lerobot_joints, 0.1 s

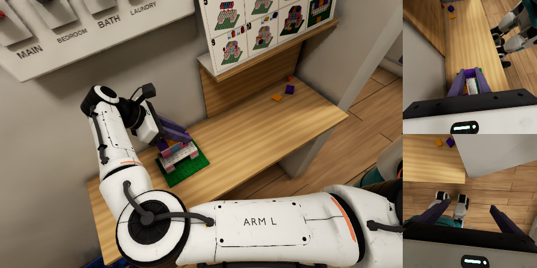R joints 118 52 -79 125 -56 106 -100, 299 -198 281, 0 0 -100, 0 -100 0, 128. L joints 103 72 -107 68 129 -91 -92, 455 432 143, -1 -56 -83, -100 -4 5, 31. Torso joints 286. Base. Camera 81 463 652, 56 -13 -82, -39 -91 -13
{"right_j1.pos": 117.8, "right_j2.pos": 52.3, "right_j3.pos": -79.1, "right_j4.pos": 125.3, "right_j5.pos": -56.2, "right_j6.pos": 105.7, "right_j7.pos": -100.5, "right_grip.pos": 100, "left_j1.pos": 102.6, "left_j2.pos": 72.0, "left_j3.pos": -106.5, "left_j4.pos": 67.5, "left_j5.pos": 129.1, "left_j6.pos": -91.5, "left_j7.pos": -92.3, "left_grip.pos": 24, "t1.pos": 285.6, "forward.pos": 0.0, "left.pos": 0.0, "turn_left.pos": 0.0}

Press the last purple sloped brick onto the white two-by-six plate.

{"right_j1.pos": 117.8, "right_j2.pos": 52.3, "right_j3.pos": -79.1, "right_j4.pos": 125.3, "right_j5.pos": -56.1, "right_j6.pos": 105.7, "right_j7.pos": -100.5, "right_grip.pos": 100, "left_j1.pos": 101.7, "left_j2.pos": 70.3, "left_j3.pos": -104.8, "left_j4.pos": 62.5, "left_j5.pos": 130.9, "left_j6.pos": -90.1, "left_j7.pos": -91.8, "left_grip.pos": 0, "t1.pos": 285.5, "forward.pos": 0.0, "left.pos": 0.1, "turn_left.pos": 0.0}
